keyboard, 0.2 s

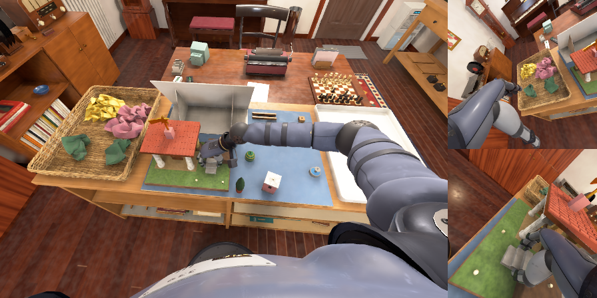R -53 646 359, -1 100 -1, -100 -1 9, 39, tips 15 18 124, 24 72 126, 6 72 125, -10 43 56, -22 42 51. L -523 250 178, 0 100 0, 20 0 -98, 96, tips 15 12 123, 21 -106 124, 4 -106 125, -13 -107 122, -28 -104 102. Base. Head -11 56. Camera 714, 0 83 56, 100 0 0

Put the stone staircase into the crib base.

R> a1 f2 x15
